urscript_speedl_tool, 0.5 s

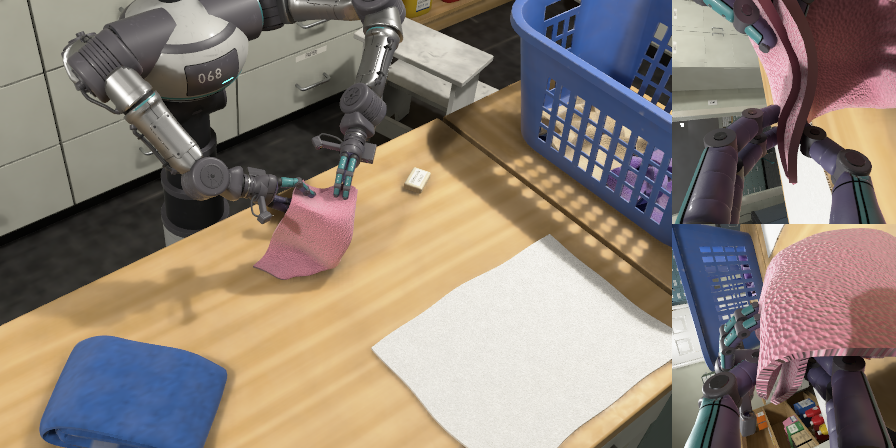R 3 940 993, 90 37 21, -36 93 -8, 3, tips 0 -8 98, 8 8 99, -8 5 98. L 60 942 1006, -20 34 -92, 7 94 34, 2, tips 0 9 97, 8 -6 98, -8 -4 98. Camera 1076, 4 71 70, 100 -5 0

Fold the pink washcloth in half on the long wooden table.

speedl(in_tool([-0.020, -0.052, -0.030, 0.24, -0.21, 0.39]), a=5) # right
rq_move(255) # right
set_thumb([0.000, 0.000, 0.000]) # right
set_index([0.000, 0.000, 0.000]) # right
set_middle([0.000, 0.000, 0.000]) # right
speedl(in_tool([0.022, -0.067, -0.044, -0.23, -0.05, -0.10]), a=5) # left
rq_move(255) # left
set_thumb([0.000, 0.000, 0.000]) # left
set_index([0.000, 0.000, 0.000]) # left
set_middle([0.000, 0.000, 0.000]) # left
